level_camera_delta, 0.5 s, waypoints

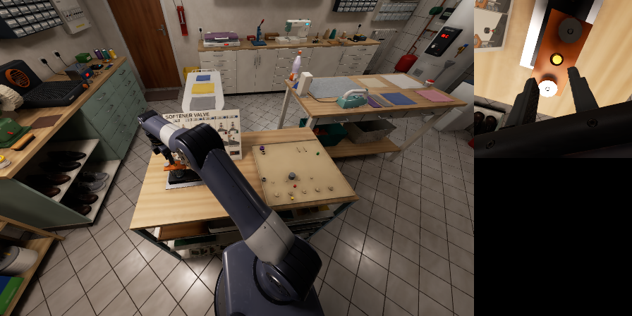R -326 583 501, 0 100 0, 71 0 -71, 37. Base. Head -8 49. Camera 754, 0 75 66, 100 0 0

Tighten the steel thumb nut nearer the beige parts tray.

R542502506500395500500 E499500
